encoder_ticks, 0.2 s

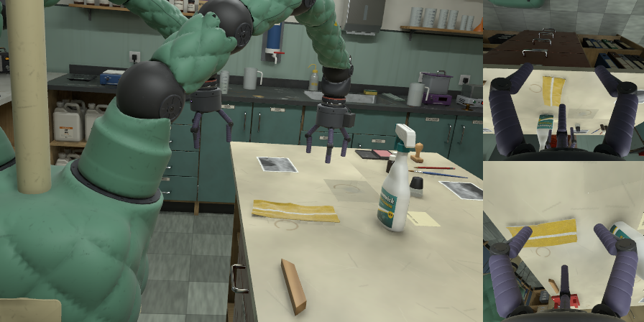R joints 43 33 6 74 -18 55 126, 458 -623 149, 0 0 -100, 34 -94 0, 100. L joints -46 56 13 70 -12 52 -5, 448 -290 174, 0 -10 -99, 87 50 -5, 100. Torso joints 354. Camera -775 -280 498, 95 -8 -29, -6 -100 7
2541,2426,2114,2884,1844,2669,3477,100,1520,2685,2199,2839,1906,2637,1991,100,354

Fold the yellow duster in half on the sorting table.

done
